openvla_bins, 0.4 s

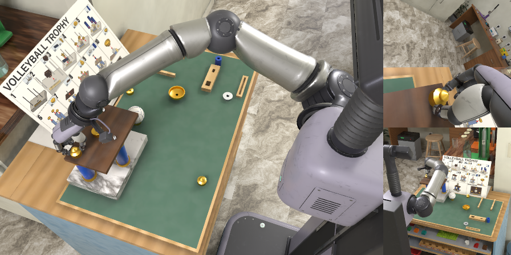R -289 57 798, 0 57 82, -96 23 -15, 9, tips 10 25 104, 14 55 105, 6 38 58, -9 35 52. Base. Camera 866, -1 -56 -83

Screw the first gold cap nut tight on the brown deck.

128 128 128 128 128 128 56 124 114 131 127 142 131 128 128 128 128 128 128 128 128 128
